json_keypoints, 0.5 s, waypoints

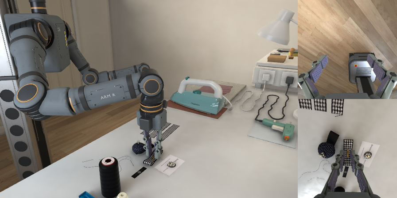R 471 -490 766, 3 4 -100, 81 -59 0, 17. L 532 216 652, 0 0 -100, 0 -100 0, 106. Camera 384 -1044 1148, 13 93 -35, 99 -14 -2
{"right": {"points": [467.7, -495.6, 885.4, 456.1, -479.5, 765.6, 486.1, -501.2, 765.5]}, "left": {"points": [532.0, 215.6, 772.5, 531.8, 152.9, 652.4, 531.7, 278.9, 652.6]}}

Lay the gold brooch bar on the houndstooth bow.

{"right": {"points": [466.0, -494.6, 924.2, 444.3, -471.2, 804.3, 495.3, -508.4, 804.4]}, "left": {"points": [531.2, 216.2, 772.6, 531.1, 153.5, 652.5, 531.0, 279.5, 652.8]}}
